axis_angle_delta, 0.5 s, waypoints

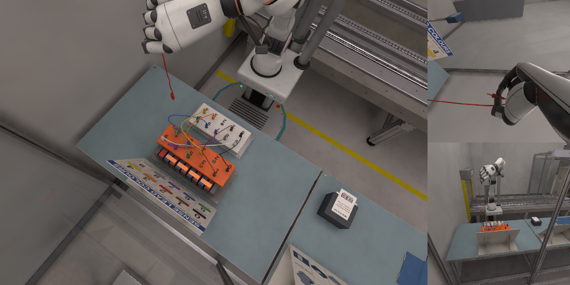R 632 -168 664, -11 -78 -62, 96 -24 13, 0, tips 25 51 155, 27 77 157, 9 64 89, -14 61 79, -31 60 72. Base. Camera 943 160 1113, -32 -14 -94, -53 85 5

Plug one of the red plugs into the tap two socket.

position: -0.3 12.4 -0.9; rotation: 0.09 0.06 0.99 13.7; gripper: 0.0; thumb: 0.4 1.8 -0.9; index: 0.2 -1.8 -1.1; middle: 0.0 0.0 0.0; ring: 0.0 0.0 0.0; little: 0.1 0.0 0.0
base: 0.0 0.0 0.0
